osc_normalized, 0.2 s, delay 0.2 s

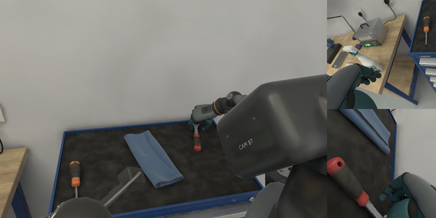R 432 -605 997, 24 -33 -91, 86 51 4, 23, tips 15 20 124, 15 73 126, 6 43 74, -10 40 66, -22 39 60. L 340 152 1194, 0 0 -100, -100 0 0, 96, tips 15 12 123, 21 -106 124, 4 -106 125, -13 -107 122, -28 -104 102. Camera 107 248 1601, 44 -75 -50, -85 -53 4

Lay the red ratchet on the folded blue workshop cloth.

[0.000, -0.002, -0.010, 0.000, 0.000, 0.000, 0.53, 0.000, 0.000, 0.000, 0.000, 0.000, 0.000, 0.000, 0.000, 0.000, 0.000, 0.000, 0.000, 0.000, 0.000, 0.000, 0.000, 0.000, 0.000, 0.000, 0.000, 0.000, -1.00, 0.000, 0.000, 0.000, 0.000, 0.000, 0.000, 0.000, 0.000, 0.000, 0.000, 0.000, 0.000, 0.000, 0.000, 0.000]
